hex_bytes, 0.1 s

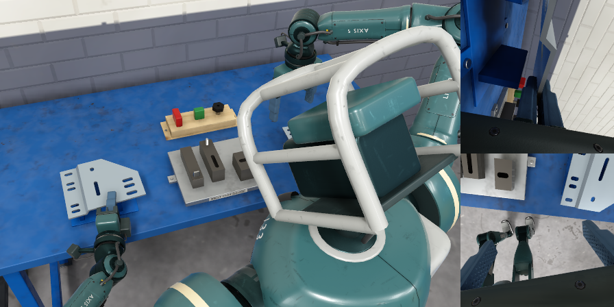R 170 651 839, 0 100 0, 78 0 63, 110. L -264 843 701, -15 1 99, -1 -100 1, 4. Base. Camera 920, 2 70 72, 100 -3 0

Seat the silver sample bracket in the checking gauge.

800800800800800800000800800800800800800FFE800800800
